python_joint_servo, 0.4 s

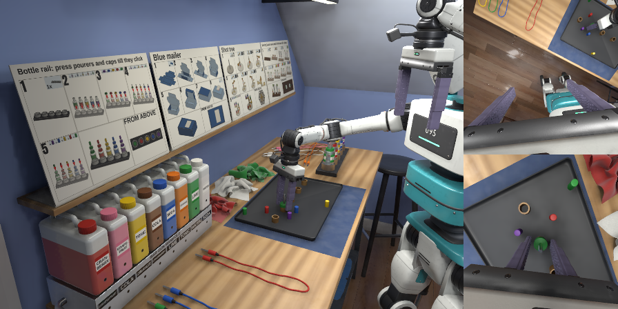R joints 68 35 -67 85 69 -93 22, 544 -199 913, 8 4 -100, 38 -92 0, 46. L joints 148 34 -98 88 -41 115 -118, 331 173 1337, 0 0 -100, 0 -100 0, 128. Torso joints 405. Base. Camera 886 967 1548, -11 -93 -34, -99 12 0
right.servo_j([1.182, 0.611, -1.164, 1.475, 1.207, -1.625, 0.379])
right.gripper.move(0.046)
left.servo_j([2.581, 0.601, -1.704, 1.535, -0.712, 2.013, -2.061])
left.gripper.move(0.128)
torso.move(0.405)
base.move(0.000, 0.000, 0.000)

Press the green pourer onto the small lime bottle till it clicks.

right.servo_j([1.182, 0.610, -1.164, 1.472, 1.207, -1.625, 0.377])
right.gripper.move(0.021)
